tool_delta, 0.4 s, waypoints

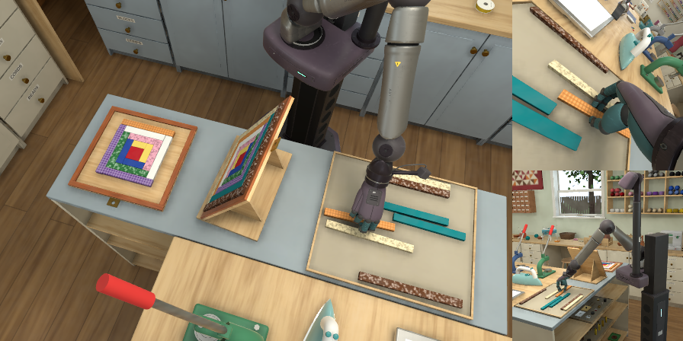R 314 988 353, 0 100 0, -26 0 -97, 17, tips 15 31 124, 24 63 125, 6 63 125, -10 40 63, -21 40 56. Base. Camera 1894, 1 89 45, 100 -1 0

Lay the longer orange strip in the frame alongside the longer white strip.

R500500487500500500486t501512497i499496499m499493497r500500496l500500497 B500500500
